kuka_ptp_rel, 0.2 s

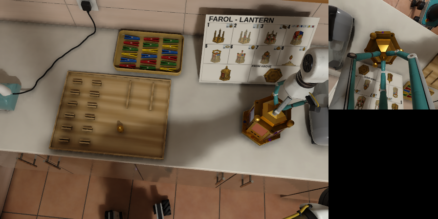R joints 70 86 -56 77 -94 104 100, 423 -614 1107, -1 1 -100, 33 94 1, 19, tips 0 -16 198, 14 8 199, -13 8 198. Torso joints 437. Base. Camera 124 -166 2041, 36 -6 -93, -17 -99 0

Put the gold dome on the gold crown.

PTP_REL {A1 -0.16, A2 0.01, A3 -0.06, A4 0.15, A5 0.08, A6 -0.21, A7 0.15}
GRIP(4.0)
